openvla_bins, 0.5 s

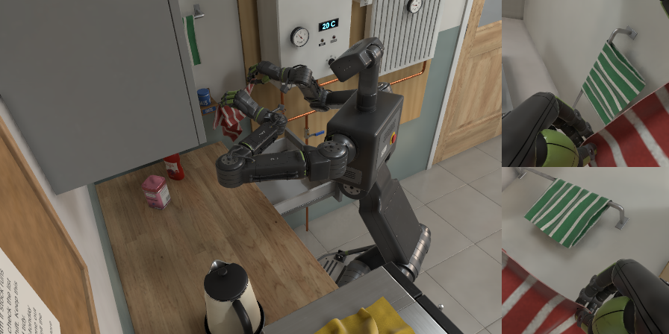R 4 -353 1605, -62 30 72, -64 -73 -25, 0, tips 16 45 122, 22 57 125, 4 57 124, -13 52 122, -27 54 109. L -92 -246 1486, -81 1 59, 34 82 45, 0, tips 16 -43 123, 21 -57 126, 3 -55 125, -13 -50 122, -28 -52 110. Base. Camera 2002, -9 -78 -62

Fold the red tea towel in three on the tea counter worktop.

128 128 128 128 128 128 0 128 128 128 128 128 128 128 128 128 128 128 128 128 128 128 128 128 128 128 128 128 0 128 128 128 128 128 128 128 128 128 128 128 128 128 128 128 128 128 128
